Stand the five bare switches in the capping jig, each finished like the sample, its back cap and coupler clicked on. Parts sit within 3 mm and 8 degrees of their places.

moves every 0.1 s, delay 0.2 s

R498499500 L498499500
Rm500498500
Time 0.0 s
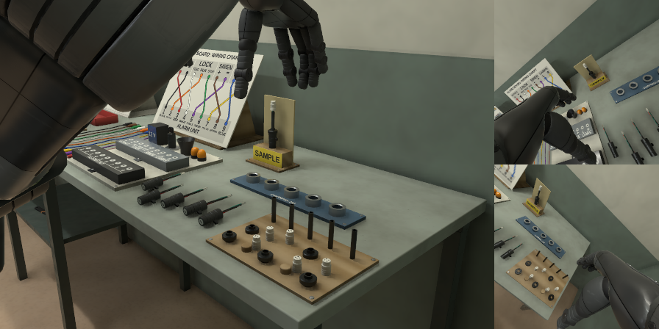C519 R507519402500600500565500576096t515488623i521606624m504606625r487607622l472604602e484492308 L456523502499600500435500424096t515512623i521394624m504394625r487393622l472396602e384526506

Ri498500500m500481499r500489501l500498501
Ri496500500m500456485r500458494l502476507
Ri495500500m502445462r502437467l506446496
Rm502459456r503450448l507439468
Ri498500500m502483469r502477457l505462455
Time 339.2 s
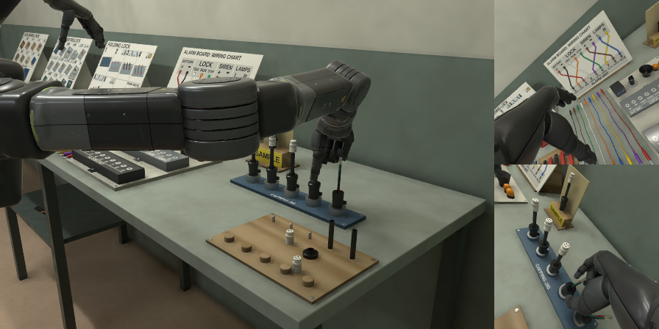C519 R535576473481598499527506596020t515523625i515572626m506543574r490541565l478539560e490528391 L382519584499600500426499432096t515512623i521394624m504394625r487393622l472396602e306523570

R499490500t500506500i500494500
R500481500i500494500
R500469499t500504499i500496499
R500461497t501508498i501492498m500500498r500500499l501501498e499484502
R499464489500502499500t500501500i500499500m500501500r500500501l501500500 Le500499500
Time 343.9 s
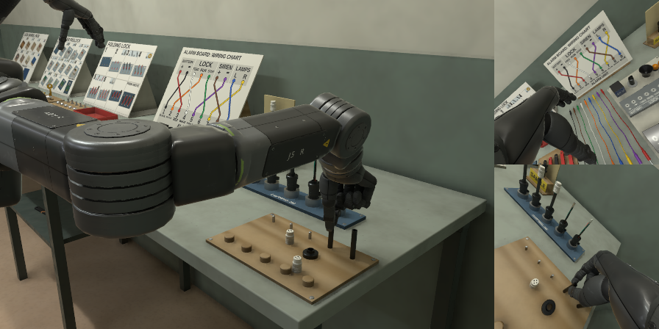C519 R536581428493600504552500586000t515538625i516557626m506543569r490541561l479539555e469533354 L382519584499600500426499432096t515512623i521394624m504394625r487393622l472396602e306523570

R499458502t501506498m500501498r500501499
R499457511
R499462522
R498468533
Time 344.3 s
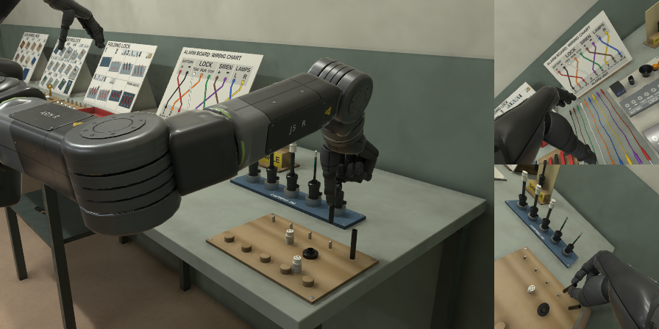C519 R536567428493600505552500586000t515538625i516557626m506544567r490541559l478540554e470533355 L382519584499600500426500432096t515512623i521394624m504394625r487393622l472396602e306523570

R498472538
R498475540e517484525 Le500500501
R498476540
R497476540
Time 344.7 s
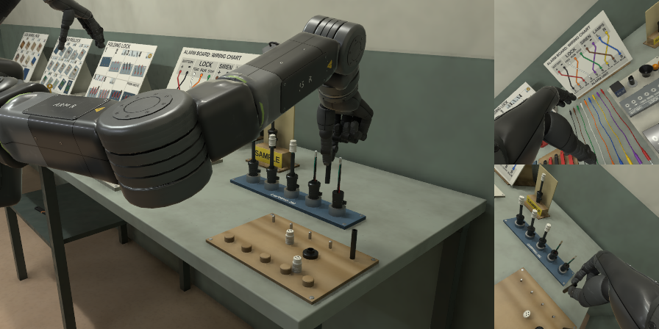C519 R535555442493600504552500586000t515538624i516557626m506545566r490541559l478540554e476529362 L382519584499600500426499432096t515512623i521394624m504394625r487393622l472396602e306523570

R497478540
R497482542
R497488543e512485531 Le500500501
R497499537
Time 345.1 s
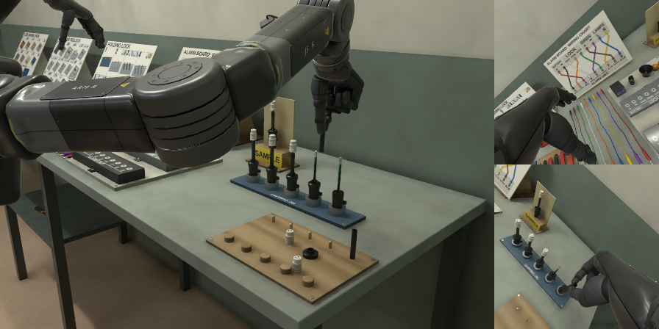C519 R535546458492600504552500586000t515538624i516557626m506545566r490541559l478540554e483522374 L382519584499600500426499432096t515512623i521394624m504394625r487393622l472396602e306523570

R498507528
R499512515
R499512505
R499508499
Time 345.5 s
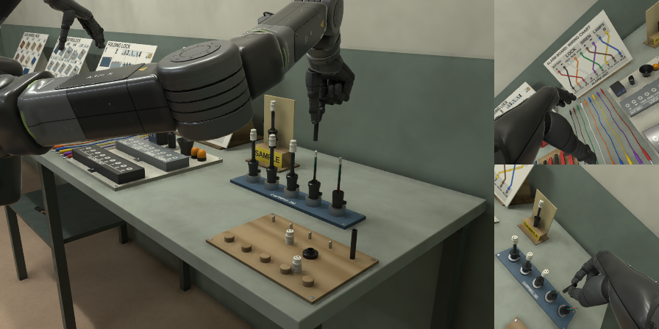C519 R534547473492600504551501586000t515538624i516557626m506545566r490541559l478540554e487518385 L382519584499600500426499432096t515512623i521394624m504394625r487393622l472396602e306523570

hold
hold
hold
R500500498503500498500
R501501497505500496500
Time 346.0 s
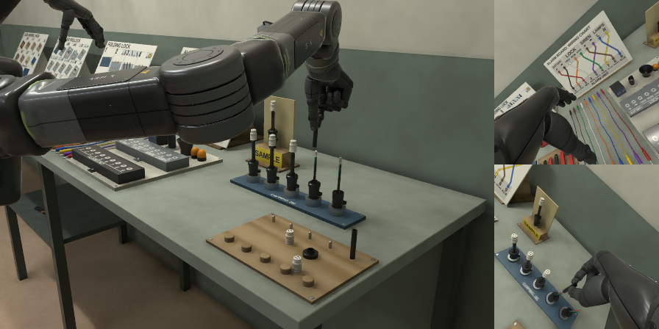C519 R534550473493600504552500586000t515538624i516557626m506545566r490541559l478540554e488520385 L382519584499600500426500432096t515512623i521394624m504394625r487393622l472396602e306523570

hold
hold
hold
hold
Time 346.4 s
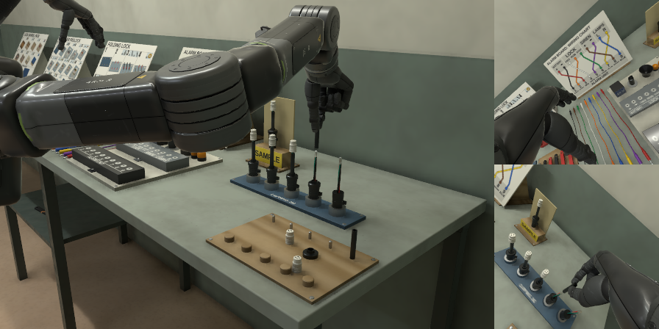C519 R535550473496600509552495586000t515538624i516557626m506545566r490541559l478540554e487521382 L382519584499600500426499432096t515512623i521394624m504394625r487393622l472396602e306523570

R500500500
R500501499
R499502499
R499503499
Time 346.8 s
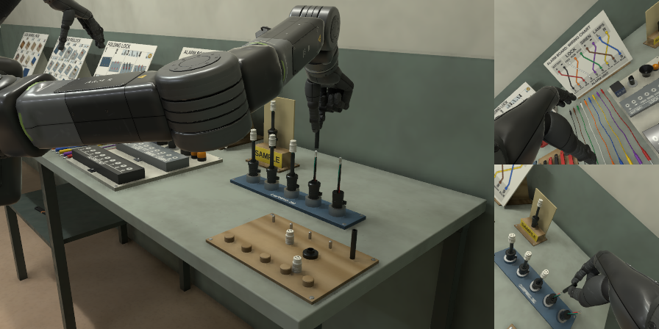C519 R535550473496600509551495586000t515538624i516557626m506545566r490541559l478540554e487521382 L382519584499600500426499432096t515512623i521394624m504394625r487393622l472396602e306523570

R500503500
R500503500
R499503500
R499503499
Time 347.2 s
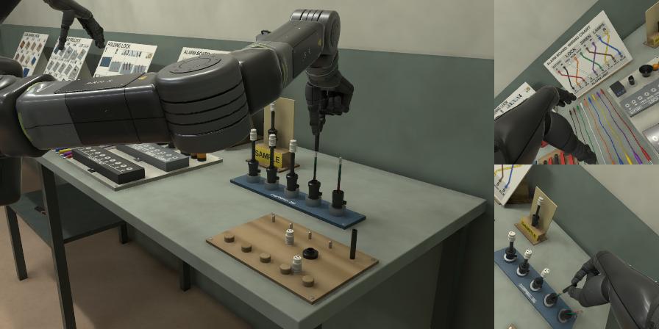C519 R535552473496600509552495586000t515538624i516557626m506545566r490541559l478540554e487522382 L382519584499600500426499432096t515512623i521394624m504394625r487393622l472396602e306523570

R499502499501500499500
R500501499
hold
R499500499
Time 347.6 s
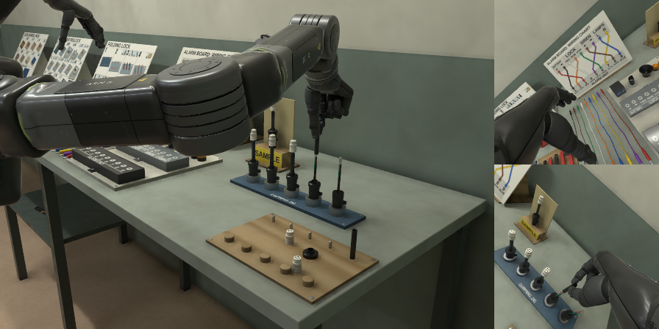C519 R535554473497600509551494586000t515538624i516557626m506545566r490541559l478540554e487522382 L382519584499600500426499432096t515512623i521394624m504394625r487393622l472396602e306523570

hold
hold
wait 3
R499499499
hold
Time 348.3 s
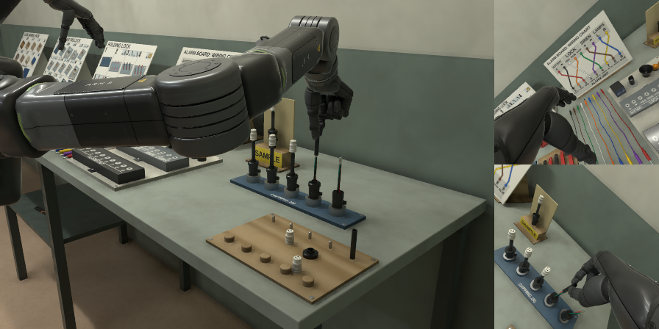C519 R535554473497600509551494586000t515538624i516557626m506545566r490541559l478540554e487522381 L382519584499600500426499432096t515512623i521394624m504394625r487393622l472396602e306523570

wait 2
R499504499
R499508499
R500511499
R500511500
R500511500
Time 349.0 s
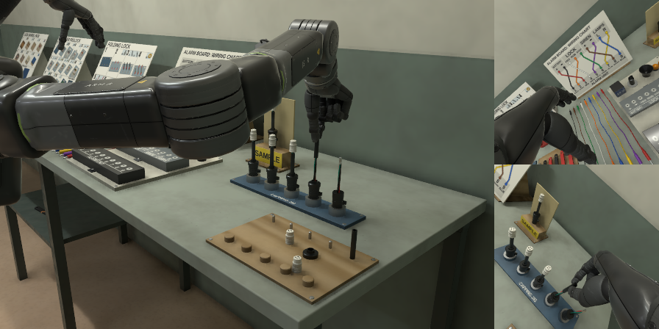C519 R535556473497600509551494586000t515538624i516557626m506545566r490541559l478540554e486523381 L382519584499600500426499432096t515512623i521394624m504394625r487393622l472396602e306523570

R499510500
R499510499
R499511499
R499511499
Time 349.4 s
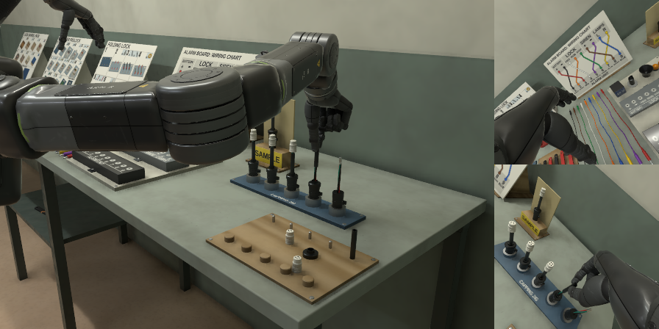C519 R535561473497600509551494586000t515538624i516557626m506545566r490541559l478540554e486525380 L382519584499600500426499432096t515512623i521394624m504394625r487393622l472396602e306523570

R499510500e500499499
R499506499 Le500499500
R499502500
R499500500
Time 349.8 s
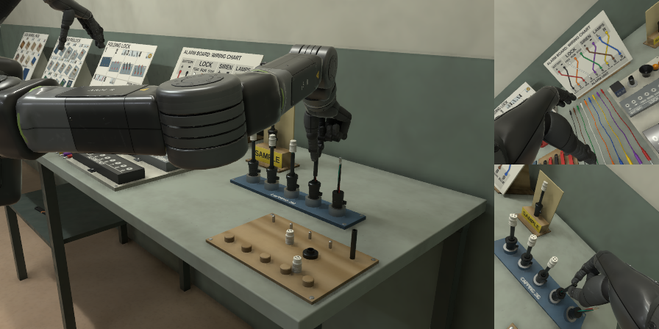C519 R535566473497600509551494586000t515538624i516557626m506545566r490541559l478540554e486526380 L382519584499600500426500432096t515512623i521394624m504394625r487393622l472396602e306523570

R499504499
R500504499
R500503499
R499503499
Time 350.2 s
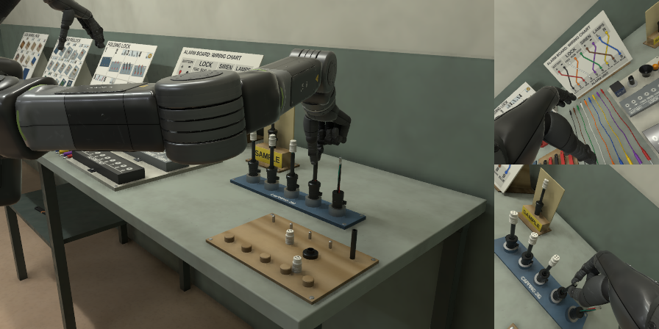C519 R535567473497600509551494586000t515538624i516557626m506545566r490541559l478540554e486525380 L382519584499600500426500432096t515512623i521394624m504394625r487393622l472396602e305523570

R499502499
hold
R500500499
hold
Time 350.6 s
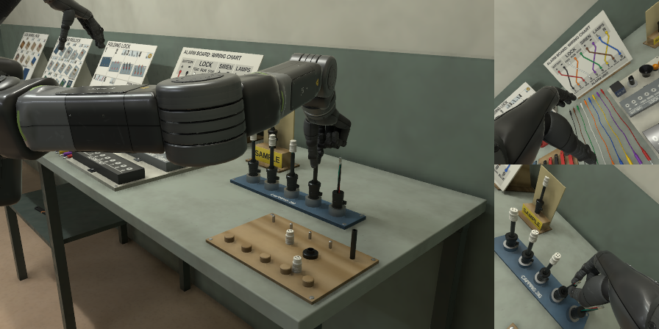C519 R535569473497600509551494586000t515538624i516557626m506545566r490541559l478540554e486525380 L382519584499600500426499432096t515512623i521394624m504394625r487393622l472396602e306523570

hold
hold
Rt500503499i500497499
Rt500499500i500499500
Ri500501500
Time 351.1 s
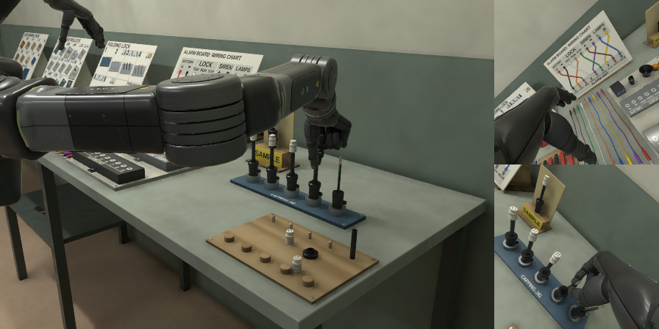C519 R535569473497600509551494586000t515538624i516557626m506545566r490541559l478540554e486526380 L382519584499600500426499432096t515512623i521394624m504394625r487393622l472396602e306523570

Rt500499500i500502500
Rt500498500i500503500
Rt500497500i499503500
Rt500491500i499508500m500500502r500500502l500500502
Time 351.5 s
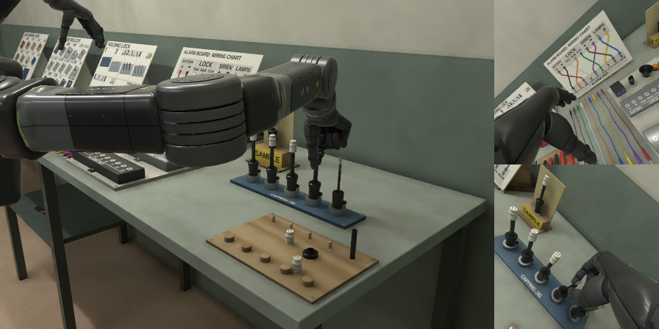C519 R535569473497600509551494586000t515536625i516559626m506545566r490541559l478540554e486526380 L382519584499600500426499432096t515512623i521394624m504394625r487393622l472396602e306523570

Rm500501503r500500503l500499504
Rm500501504r500500504
Rm500500502l501499503
Rm500500502r500500502l500500502
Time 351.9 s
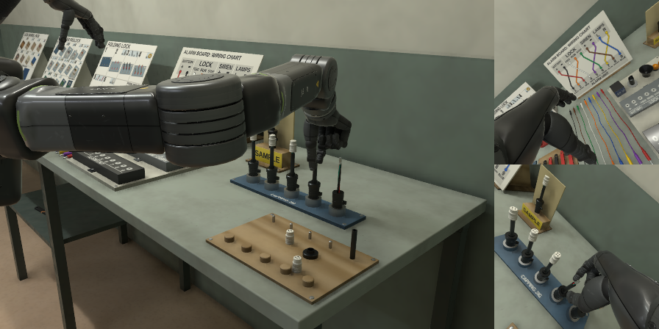C519 R535569473497600509551494586013t515528625i515566626m506545569r490541561l478540557e486526380 L382519584499600500426499432096t515512623i521394624m504394625r487393622l472396602e306523570

Rm500500502r500500502
Rl500500501
Rm500500502r500499501
Rr500499501
Rm500499501
R499497500
R499495499m500499501
R499492499
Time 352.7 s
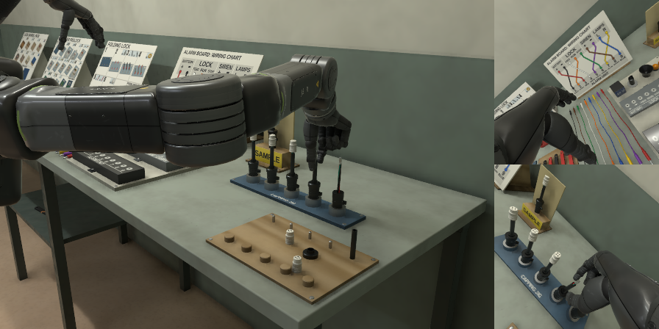C519 R535569473497600509551494586014t515527625i515567626m507545573r490540566l479539560e486526380 L382519584499600500426499432096t515512623i521394624m504394625r487393622l472396602e306523570

R499491500
R500493500
R500496500
hold
